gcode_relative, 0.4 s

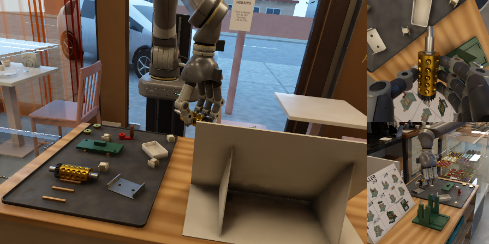R 589 206 185, 0 -1 -100, -78 62 -1, 33, tips 0 -29 175, 30 27 178, 0 27 178, -30 28 178. Base. Camera 1291 245 464, -91 -10 -39, -14 99 9

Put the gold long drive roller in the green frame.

G91 G1 X-59.0 Y86.7 Z21.0 A0.0 B0.2 C30.5 S18.7
